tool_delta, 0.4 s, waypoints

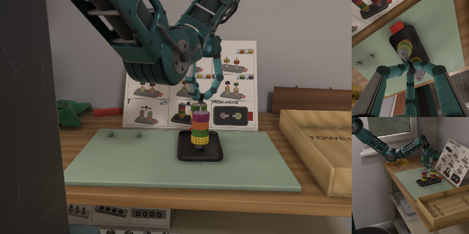R 59 176 803, 0 100 0, 48 0 -88, 13, tips 0 -11 152, 15 9 152, -14 8 152. Camera 331, 0 28 96, 100 0 0

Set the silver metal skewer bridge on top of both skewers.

R499500502500500500487t500511494i476491487m524493486
